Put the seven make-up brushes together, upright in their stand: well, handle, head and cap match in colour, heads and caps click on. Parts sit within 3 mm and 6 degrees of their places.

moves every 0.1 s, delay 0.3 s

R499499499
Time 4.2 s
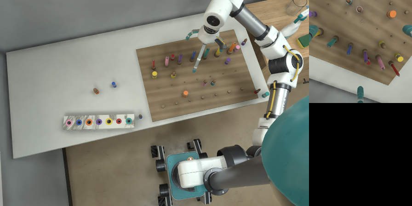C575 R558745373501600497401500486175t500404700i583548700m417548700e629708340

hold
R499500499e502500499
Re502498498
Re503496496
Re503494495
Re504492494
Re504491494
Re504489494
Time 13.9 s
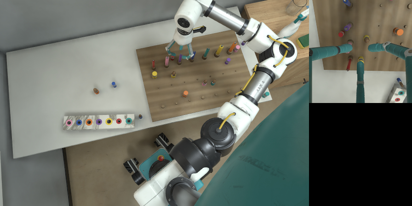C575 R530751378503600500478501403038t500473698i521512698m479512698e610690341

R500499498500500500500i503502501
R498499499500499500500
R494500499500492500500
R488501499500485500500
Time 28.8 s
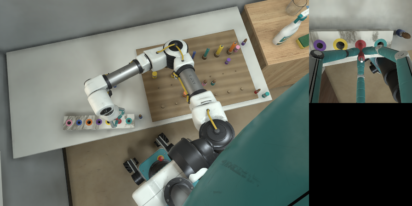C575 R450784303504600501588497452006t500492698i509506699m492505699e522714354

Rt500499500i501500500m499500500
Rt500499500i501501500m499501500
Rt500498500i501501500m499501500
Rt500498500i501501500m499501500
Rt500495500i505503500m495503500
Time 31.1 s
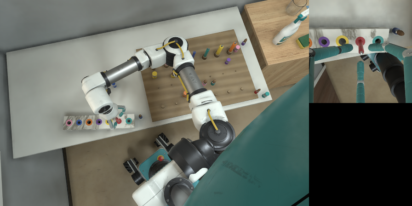C575 R450774303504600501588497452036t500476699i521512700m479512700e521708355

hold
R501492500
R504485502
R509479510
R517479519t500497500i503501500m498501500
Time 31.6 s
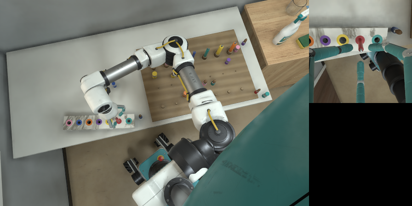C575 R450773303504600501588497452036t500476699i521512700m479512700e521708355

R526484531t500496500i503502500m497502500
R534491541
R539495546500500501500
R539497549
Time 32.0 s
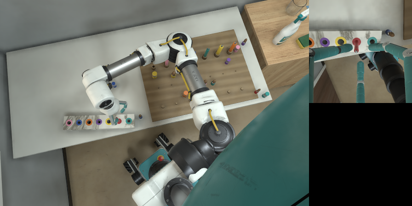C575 R455766309504600501588497452040t500473699i523513700m477513700e528704358

R537498548
R536499548501500500500
R536500548
R537500550
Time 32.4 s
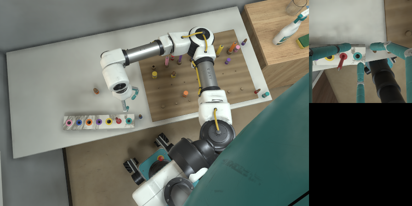C575 R469765325503600501588498452043t500472699i524514700m476514700e550702361

R539500550501500500500
R540500550
R540499549501500501500
R539499549e549489486
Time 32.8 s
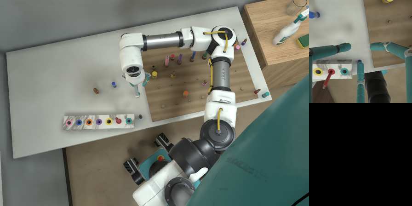C575 R482765342503600501588498452043t500472699i524514700m476514700e570700359

R539498549
R539497549
R539498549501500501500
R539501548
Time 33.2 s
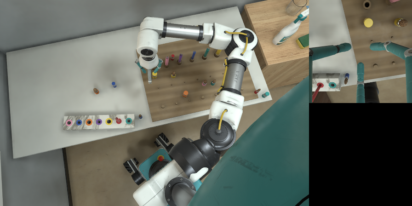C575 R496766359502600502588499452043t500472699i524514700m476514700e586697354

R535505544
R529508537
R520512525
R512513515
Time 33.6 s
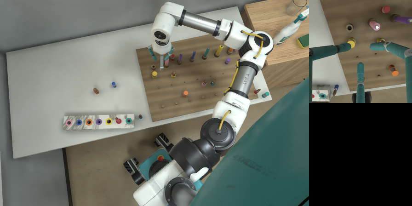C575 R509766376501600502588500452043t500472699i524514700m476514700e597695349

R507510506
hold
hold
hold
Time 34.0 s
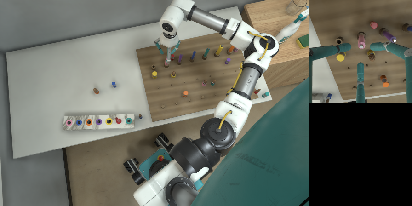C575 R515770383501600502588500452043t500472699i524514700m476514700e600695347

R499502498
R499505498
R498510498
R498514499
R498516499
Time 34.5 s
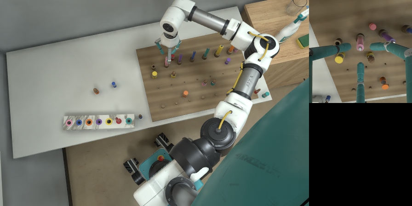C575 R515771383501600503588501452043t500472699i524514700m476514700e600695347

R499516499
R500516499
R500516499
R500514499
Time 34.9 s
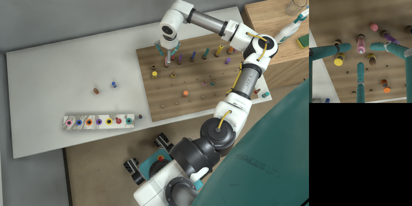C575 R515777384501600502588500452043t500472699i524514700m476514700e599697348

R500511498
R500506498
hold
hold
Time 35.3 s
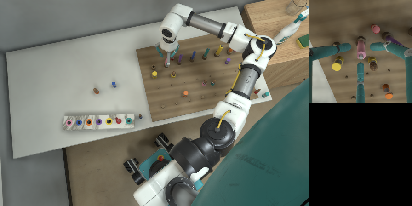C575 R515782384501600502588500452043t500472699i524514700m476514700e599698348

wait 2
Rt500504500i496497500m505497500
hold
Rt500504500i496497500m505497500
Rt500504500i495497500m505497500
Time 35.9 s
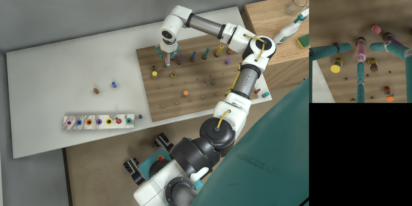C575 R515784384501600502588500452043t500472699i524514700m476514700e599699347

Rt500504500i495497500m505497500
Rt500504500i495497500m505497500
Rt500504500i495497500m505497500
Rt500504500i495497500m505497500
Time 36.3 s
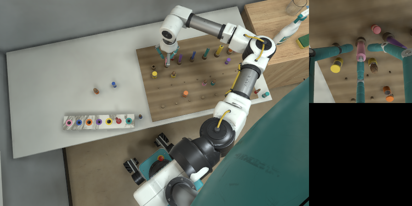C575 R515784384501600502588500452029t500478699i518510700m483510700e599699347

Rt500504501i495497500m505497500
Rt500504501i495497500m505497500
Rt500501500i498499499m502498499
Rt500508496i489494495m512493495
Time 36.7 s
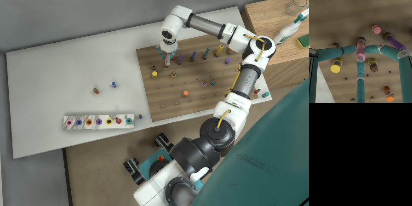C575 R515784384501600502588500452016t500483699i512507700m489507700e599699347

Rt500516493i479488490m521488490
Rt500521492i474485488m526485487
Rt500519493i475485488
R499499499
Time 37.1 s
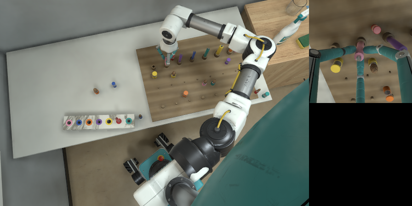C575 R515784384501600502588500452013t500484699i510506699m490506700e599699347

hold
hold
hold
R500497498
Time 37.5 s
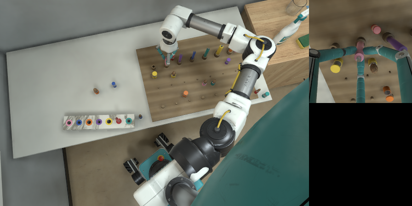C575 R515784384501600502588500452011t500485699i509506699m491506699e599699348

R500495498
R500492498
R500490498
R500488498
R500486498
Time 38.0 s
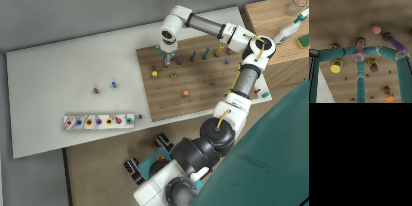C575 R515783384501600502588500452011t500485699i509506699m491506699e599698347

R500485498i477484488
R500483498
R500481499
R500477498
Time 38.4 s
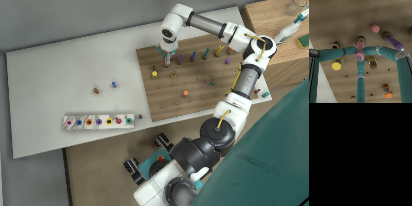C575 R515779383501600503588501452011t500485699i509506699m491506699e600697347

R496471495e500491501
R489467491m523484488
R475469483
R461477475
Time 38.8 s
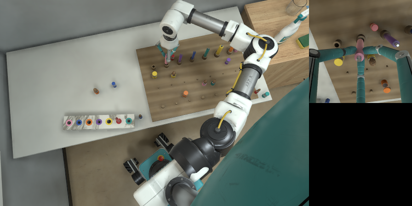C575 R515773383501600503588501452011t500485699i510505699m492506699e600696347

R451486467
R446493463
R445497461
R445498462e454505515
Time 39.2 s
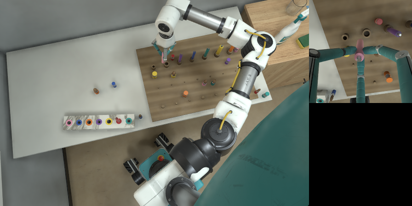C575 R506764378501600503588501452011t500485699i510505699m492506699e592695352

R445499463
R445499464
R445499463
R445498462
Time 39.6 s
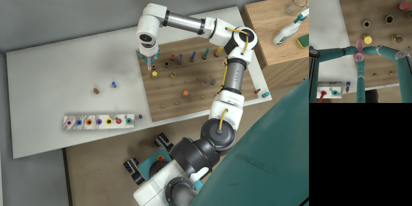C575 R487763366501600503588500452011t500485699i510505699m492506699e575697358

R445498460m523483488
R446498460
R446498460
R447497461
